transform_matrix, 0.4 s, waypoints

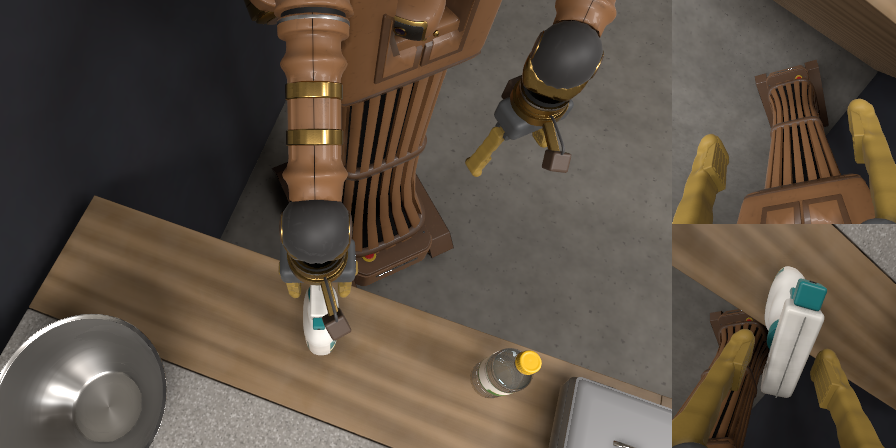R 490 -367 255, 0 0 -100, -41 -91 0, 50. L 429 -36 281, 0 0 -100, 0 -100 0, 100. Camera 681 -442 970, -34 17 -93, 42 91 1
right matrix: 0.911 -0.411 -0.004 0.490 -0.411 -0.911 0.004 -0.367 -0.005 -0.002 -1.000 0.255; gripper: 0.050
left matrix: 1.000 0.000 -0.002 0.429 0.000 -1.000 0.003 -0.036 -0.002 -0.003 -1.000 0.281; gripper: 0.100

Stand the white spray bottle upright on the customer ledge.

right matrix: 0.911 -0.411 -0.003 0.489 -0.411 -0.911 0.004 -0.367 -0.005 -0.002 -1.000 0.251
left matrix: 1.000 0.000 0.000 0.429 0.000 -1.000 0.002 -0.036 0.000 -0.002 -1.000 0.280
